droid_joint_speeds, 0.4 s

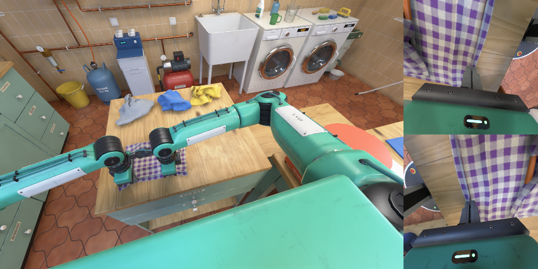R joints 71 17 -96 111 69 -86 10, 426 19 833, 0 0 -100, 100 -8 0, 2. L joints 62 46 -85 123 65 -87 -16, 437 171 833, 0 0 -100, -100 4 0, 2. Torso joints 644. Base. Camera 127 -20 1429, 60 -18 -78, -28 -96 0

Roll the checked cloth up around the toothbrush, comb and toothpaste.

[0.13, 0.01, 0.05, 0.04, 0.15, -0.05, -0.02, 1.00, 0.11, 0.02, 0.08, 0.05, 0.14, -0.08, -0.06, 0.96, 0.001, 0.000, 0.000, 0.000]
